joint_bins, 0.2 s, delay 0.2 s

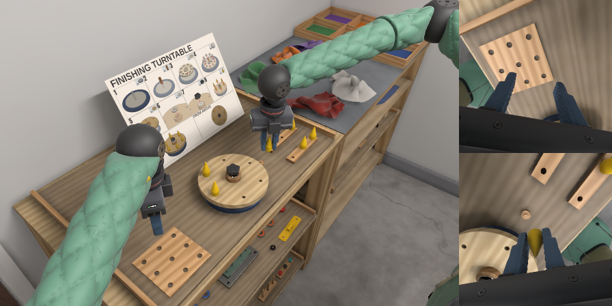R joints 100 28 -102 108 95 -80 109, 704 8 100, 0 0 -100, -50 -86 0, 21. L joints 78 71 -73 120 -91 97 -63, 643 402 133, 0 1 -100, 93 -36 -1, 55. Torso joints 631. Camera 162 564 761, 59 -45 -67, -61 -80 0

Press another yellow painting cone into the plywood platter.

130 115 131 128 131 128 141 0 128 128 128 128 128 128 128 128 128
